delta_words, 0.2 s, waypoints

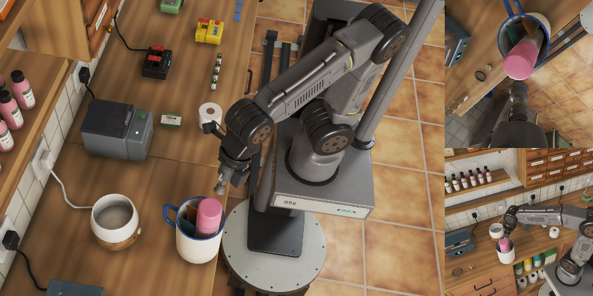R 72 896 541, -21 96 -20, 64 29 71, 40. Camera 1169, 7 80 59, 100 -9 0

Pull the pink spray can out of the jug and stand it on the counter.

R left 1 down 2 tipaway 1
